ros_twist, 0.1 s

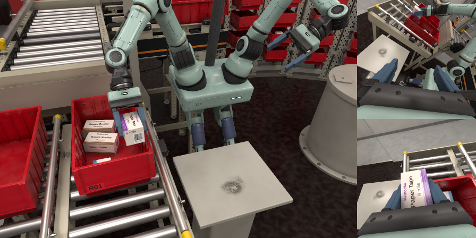R 416 -480 300, 76 5 -65, 6 -100 0, 59. L 302 67 415, -5 -83 -55, -91 -19 37, 94. Camera 1016 -524 787, -76 24 -60, 29 96 0

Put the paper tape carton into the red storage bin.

right_twist: {linear: {x: -0.025, y: -0.044, z: -0.184}, angular: {x: 0.00, y: 0.07, z: 0.06}}
right_gripper: {position: 0.049}
left_twist: {linear: {x: -0.009, y: -0.092, z: -0.025}, angular: {x: 0.00, y: 0.14, z: 0.18}}
left_gripper: {position: 0.094}
